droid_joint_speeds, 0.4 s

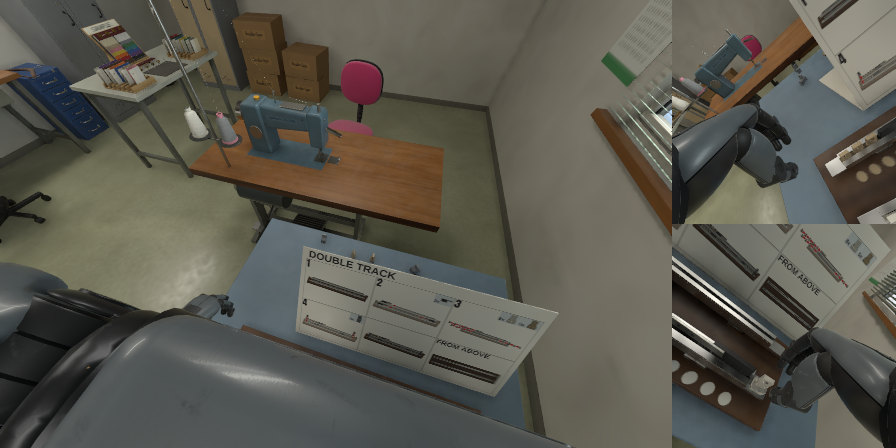R joints 4 93 -115 116 -76 -61 153, 78 -333 48, 0 0 -100, 100 -1 0, 29, tips 17 24 123, 26 70 125, 6 69 125, -13 40 66. L joints 1 115 -97 133 -73 -44 153, 165 344 128, 0 0 -100, -100 1 0, 29, tips 17 -24 124, 26 -70 125, 6 -70 125, -13 -40 67. Torso joints 740. Base. Camera 120 21 745, 56 17 -81, 29 -96 0

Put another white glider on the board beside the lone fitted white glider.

[-0.01, -0.03, 0.01, 0.04, 0.04, -0.03, -0.07, 0.69, 0.000, 0.000, 0.000, 0.000, 0.000, 0.000, 0.000, 0.000, 0.000, 0.000, 0.000, 0.000, 0.00, 0.00, 0.00, 0.00, 0.00, 0.00, 0.00, 0.70, 0.000, 0.000, 0.000, 0.000, 0.000, 0.000, 0.000, 0.000, 0.000, 0.000, 0.000, 0.000, 0.000, 0.000, 0.000, 0.000]
